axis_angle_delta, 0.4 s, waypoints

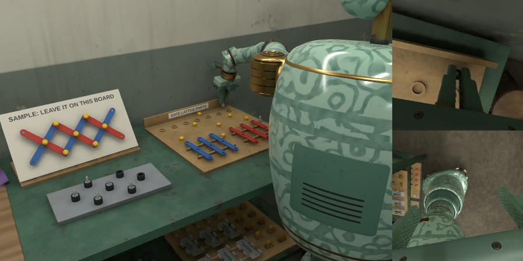R 344 -201 331, 0 0 -100, 0 -100 0, 110. L 520 656 48, 10 26 -96, 93 -37 0, 7. Base. Camera -804 -140 628, 74 53 -42, 57 -82 -3

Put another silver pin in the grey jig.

right position: 0.0 0.0 0.0; rotation: 0.51 -0.84 0.16 0.1
left position: -5.2 -1.1 4.2; rotation: -0.11 0.87 -0.48 0.1; gripper: 0.6
base: 0.0 0.0 0.0
